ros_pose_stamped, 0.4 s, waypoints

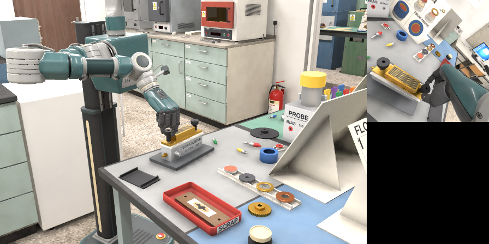R 440 -199 113, 0 0 -100, 99 -11 0, 12, tips 13 27 125, 16 63 126, 7 44 69, -10 41 62, -22 41 56. Base. Camera 1084 -1032 524, -54 77 -34, 82 57 -2
pose: {position: {x: 0.4397, y: -0.1987, z: 0.1130}, orientation: {x: -0.744, y: -0.668, z: -0.001, w: 0.001}}
gripper: {position: 0.0123}
thumb: {thumb_x: 0.0133, thumb_y: 0.0265, thumb_z: 0.1245}
index: {index_x: 0.0158, index_y: 0.0630, index_z: 0.1259}
middle: {middle_x: 0.0069, middle_y: 0.0445, middle_z: 0.0688}
ring: {ring_x: -0.0100, ring_y: 0.0410, ring_z: 0.0624}
little: {little_x: -0.0218, little_y: 0.0406, little_z: 0.0559}
base: {forward: 0.0000, left: 0.0000, turn_left: 0.000}

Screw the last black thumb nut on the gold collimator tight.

pose: {position: {x: 0.4394, y: -0.1983, z: 0.1129}, orientation: {x: -0.744, y: -0.668, z: 0.000, w: 0.001}}
gripper: {position: 0.0184}
thumb: {thumb_x: 0.0095, thumb_y: 0.0228, thumb_z: 0.1244}
index: {index_x: 0.0204, index_y: 0.0668, index_z: 0.1260}
middle: {middle_x: 0.0069, middle_y: 0.0444, middle_z: 0.0680}
ring: {ring_x: -0.0100, ring_y: 0.0410, ring_z: 0.0627}
little: {little_x: -0.0211, little_y: 0.0406, little_z: 0.0552}
